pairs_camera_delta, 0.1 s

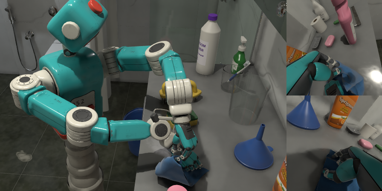R 148 199 832, 35 59 73, 65 40 -64, 18, tips 11 11 81, 10 51 83, 4 28 49, -6 27 44, -14 26 40. L 81 152 702, -32 79 52, -63 -59 50, 0, tips 8 -26 81, 11 -36 82, 4 -30 42, -6 -28 37, -14 -28 34. Camera 654, 1 -82 -58

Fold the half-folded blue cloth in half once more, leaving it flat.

R: position x=+3 y=+3 z=-2 rotation rx=-0.1 ry=+0.0 rz=+0.0 grip=+10 thumb thumb_x=-2 thumb_y=-9 thumb_z=+0 index index_x=+0 index_y=+4 index_z=+0 middle middle_x=+0 middle_y=+0 middle_z=+0 ring ring_x=-1 ring_y=+0 ring_z=-1 little little_x=+0 little_y=+0 little_z=+0 | L: position x=+0 y=+0 z=+0 thumb thumb_x=+4 thumb_y=-13 thumb_z=-5 index index_x=+1 index_y=+10 index_z=-4 middle middle_x=+0 middle_y=+0 middle_z=+0 ring ring_x=+0 ring_y=+0 ring_z=+0 little little_x=+0 little_y=+0 little_z=+0
